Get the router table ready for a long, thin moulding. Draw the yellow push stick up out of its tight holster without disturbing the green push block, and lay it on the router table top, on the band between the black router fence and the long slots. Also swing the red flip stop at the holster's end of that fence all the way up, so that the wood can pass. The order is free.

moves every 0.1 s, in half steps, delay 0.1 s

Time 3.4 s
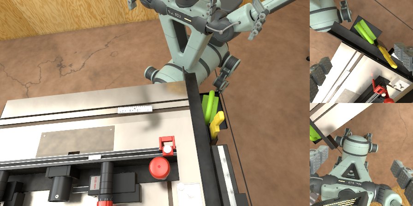C559 R461587393500600500426500568116e444565466 L540600366500600500573500432116e611579391

hold
L504504497504496502500
L511508492510490503500
L518512486513488504500e512510499
L520514485513486504497e514512502
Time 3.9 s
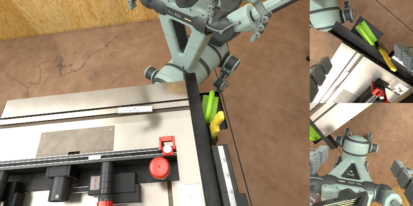C559 R461587393500600500426500568116e444565466 L541602365498600505577505436116e612580390

L519514487513484504500e514514498
L519516484515484505495e516518494
L519520483517484506500e515520492
L520520481517482506500e516522490
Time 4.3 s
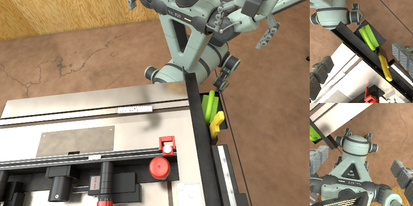C559 R460587393501600500426500568116e443565466 L546605361493598516583515447111e615584389

L518520480517482506500e516522490
L518520480519482507500e516522490
L519522478520480505500
L519524478520480505496
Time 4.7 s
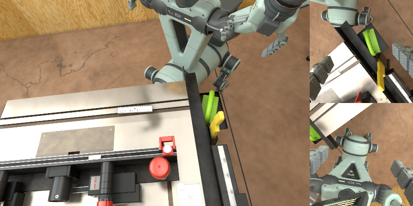C559 R461587393501600500426500568116e444565466 L550610357484594529589527462111e619589387

L517524479519480507500
L517524479519478507494
L518526477522478506500
L518526477522478506500
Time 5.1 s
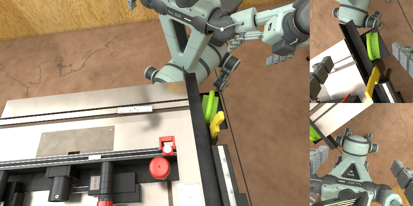C559 R461587393501600500426500568116e443565466 L554615352473588540592536483111e623596384

L516526476522478506496e512524497
L516528476521478508497e512522499
L514528476523478507500e512522497
L512526475523478507500e510518498
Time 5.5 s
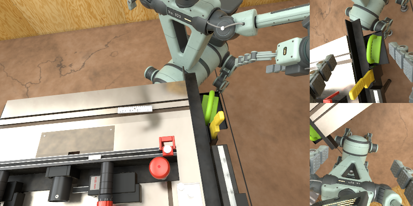C559 R460587393501600500426500568116e444566466 L557621346461578549590542506102e627602383

L511528477522476506500
L509528477523476507497
L509528477523476509500
L507528477523476509500
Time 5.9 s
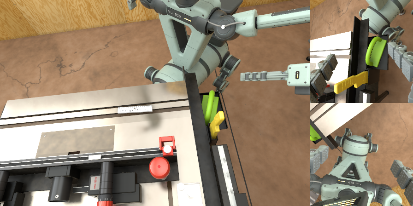C559 R461587393501600500426500568116e444565466 L560627341447565554584544530099e629607382

L507528477523476507500
L505528476523476507496
L502528477523476507500
L503528479523476507500
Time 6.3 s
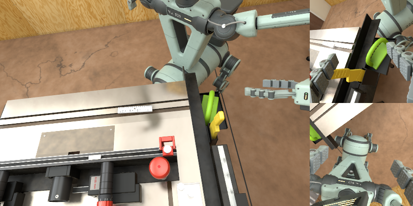C559 R461587393501600500426500568116e444565466 L561634336433551553574541553095e631610383

L503526479523476509500e502498505
L501524479523476509497
L499524479522478506500
L498522481522478506500
